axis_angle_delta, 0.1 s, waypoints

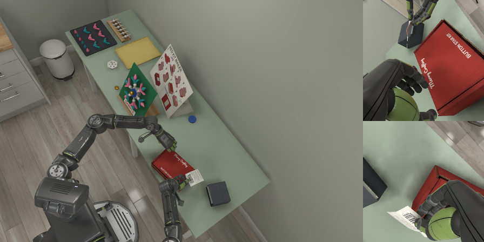R 592 -128 1005, 94 3 -34, -34 3 -94, 0, tips 15 42 124, 21 52 125, 3 52 125, -12 48 122, -28 49 110. L 603 111 999, 20 4 -98, -21 98 0, 38, tips 15 -20 124, 21 -73 125, 4 -73 125, -13 -75 122, -27 -76 109. Base. Camera 224 -346 2444, 34 34 -88, 82 -57 10

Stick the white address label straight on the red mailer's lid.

right position: -1.4 3.9 -0.4; rotation: -0.02 0.02 1.00 5.6; gripper: 0.1; thumb: 0.1 1.2 -0.5; index: -0.1 -0.8 -0.3; middle: 0.1 -0.5 -0.2; ring: 0.0 0.0 0.0; little: 0.0 0.0 0.0
left position: 1.9 0.0 -0.4; rotation: 0.51 -0.83 0.20 0.1; gripper: 3.8; thumb: 0.0 0.0 0.0; index: 0.0 -0.1 0.0; middle: 0.0 0.0 0.0; ring: 0.0 0.1 0.0; little: 0.0 -0.1 0.0
base: 0.0 0.0 0.0
